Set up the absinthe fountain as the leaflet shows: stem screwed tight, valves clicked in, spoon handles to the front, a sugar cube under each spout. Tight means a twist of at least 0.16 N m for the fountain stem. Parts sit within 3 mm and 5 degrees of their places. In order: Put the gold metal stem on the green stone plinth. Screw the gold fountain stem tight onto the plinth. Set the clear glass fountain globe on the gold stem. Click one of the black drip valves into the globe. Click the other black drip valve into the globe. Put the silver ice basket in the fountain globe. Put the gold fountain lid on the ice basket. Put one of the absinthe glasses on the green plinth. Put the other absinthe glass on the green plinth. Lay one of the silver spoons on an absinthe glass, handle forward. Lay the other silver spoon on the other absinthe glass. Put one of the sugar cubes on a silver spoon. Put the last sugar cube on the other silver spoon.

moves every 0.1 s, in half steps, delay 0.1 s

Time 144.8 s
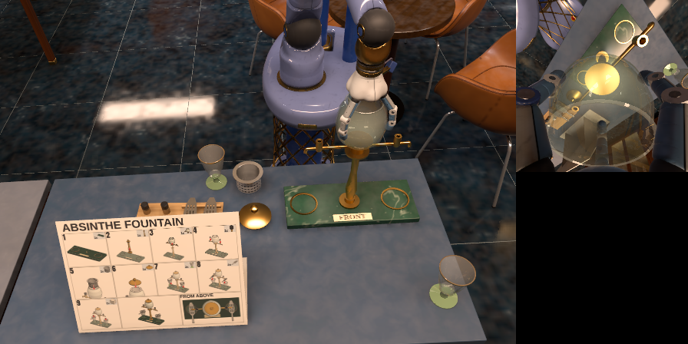C548 R557683454500600500524500403115t500434647i556533647m444532647e532592526

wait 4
R501502502t500521501i469483498m531483498
Rt500507501i489494501m511494501
Rt500499500i501500500m499500500
Rt500499500i501501500m499501500
Rt500498500i501501500m499501500
Rt500498500i501500501m499500501
Rt500494500i504502501m496502501
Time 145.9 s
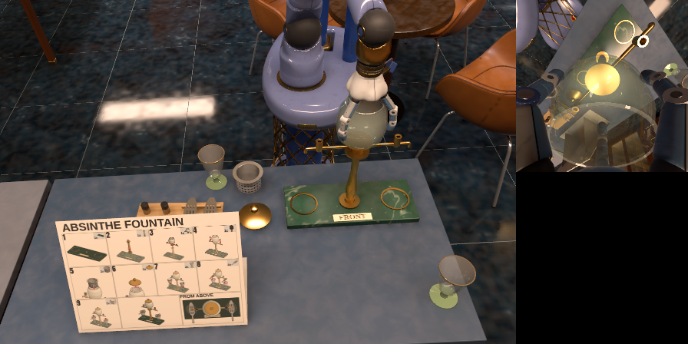C548 R557683454500600500524500403121t500431647i559535646m441534646e532592526

Rt500490500i509505500m490505500
Ri511506500m489506500
Rt500494500
Rt500496500m497502500
hold
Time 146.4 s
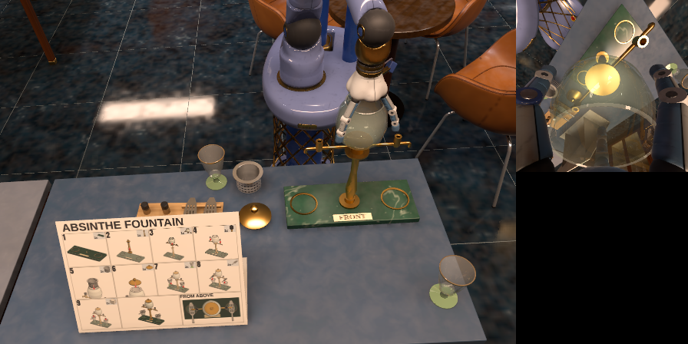C548 R558683455500600500524500403142t500419647i571541647m428541647e532592526

hold
hold
R500496500i499499500m501500500
R498484501
R498470501
R498454501
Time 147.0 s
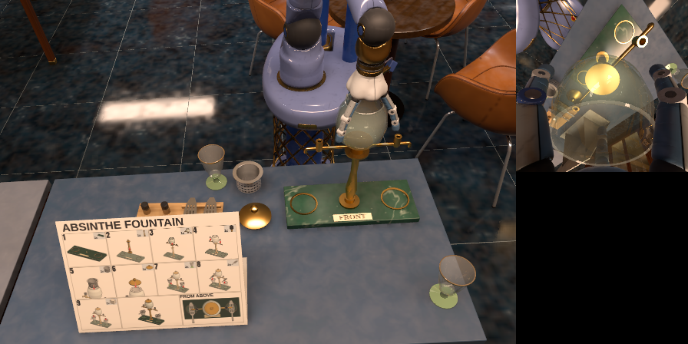C548 R557681455500600500524500403142t500418647i570540647m429541647e532592528

R499442498
R501424497i501501500
R501414497
R497410499
R487420500
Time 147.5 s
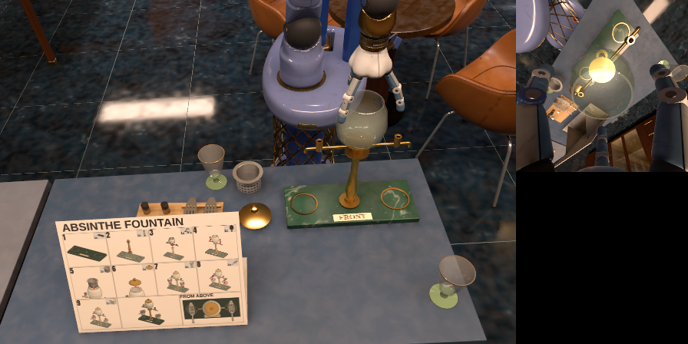C548 R557662454500600499524499403142t500418647i572541647m429541647e531591531

R466446499500498500500
R442474496500496500500
R423496492500494500500
R415506491500494500500
R410508490501492502500
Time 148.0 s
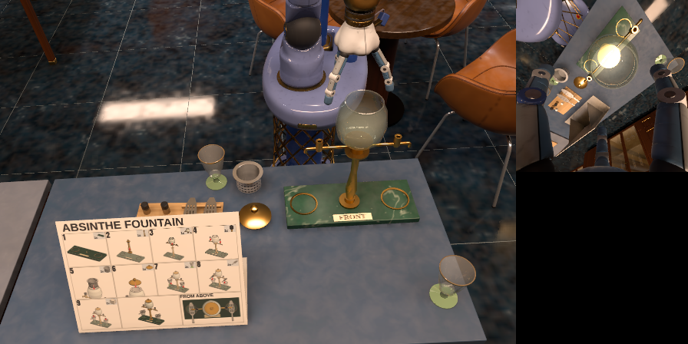C548 R544653453500600499527499404142t500418647i571541647m429541647e529591533

R407510493501492502500
R407512493500494500500
R405512494500494500500
R408516495501494502500
R416518494501494502500
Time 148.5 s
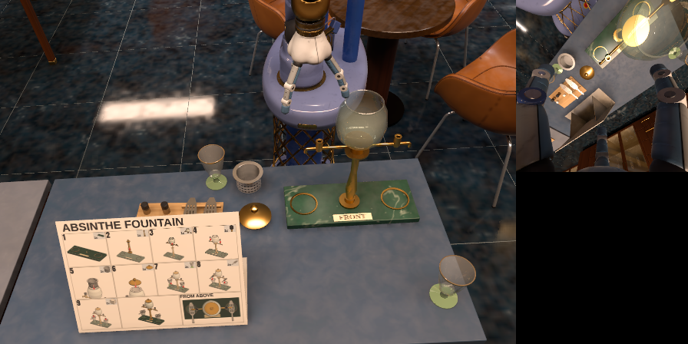C548 R522655451501600499533499406142t500418647i571541647m429541647e526591532

R450510496
R480504498
hold
hold
R470518499500496500500t500503500i497498500m502499500
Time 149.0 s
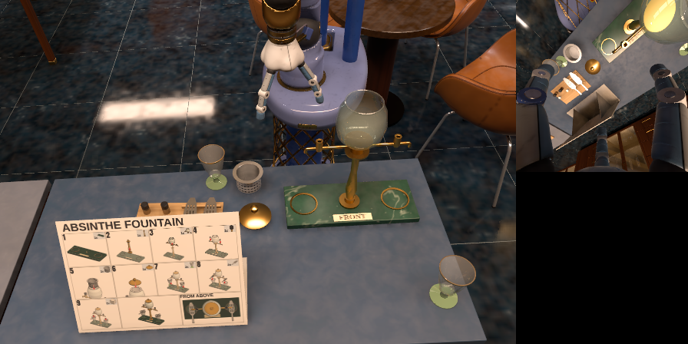C548 R510658451500600500535500406142t500418647i571541647m429541647e524591530

R439538499500492500500t500508500i492495500m507496500
R422548499500490500500t500512500i490494500m510494500
R422550501498490501500t500510499i491495499m510494499
R424552500499492503500t500508499i491495499m509495499
R424552500501492502500t500506500i491495500m510494500
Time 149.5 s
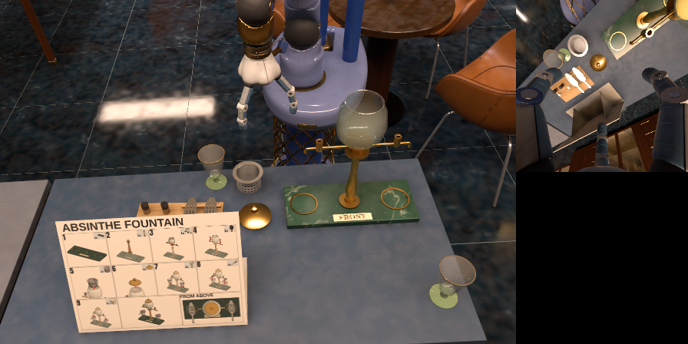C548 R493669450501600500542499409121t500431647i560534647m441534647e520593525

R426550499500492500500t500505500i490494500m511494500
R426548499498492501500t500506500i490494500m511494500
R426550499499492503500t500507500i490494500m510494500
R424554500499492503500t500508500i490494500m511494500
R424554500500490500500t500508500i490494500m511494500
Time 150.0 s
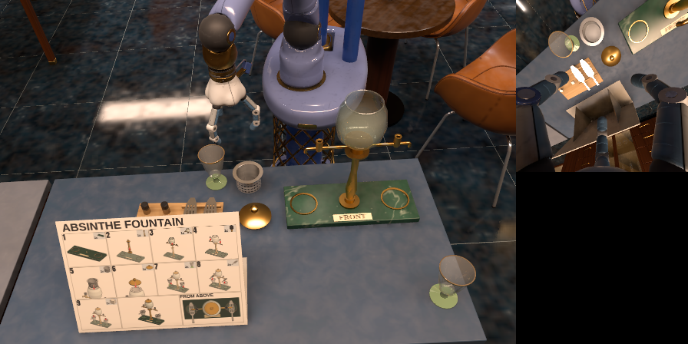C548 R473683450500600500549500413092t500441647i545526647m456526646e512597516

R424550500500490500500t500509500i490494500m510494500
R426552499499492503500t500509500i490494500m510494500
R426554499499492503500t500509500i489494500m510494500
R423556498498492501500t500512500i489494500m509495500
R421556497498492501500t500512500i495497500m504497500
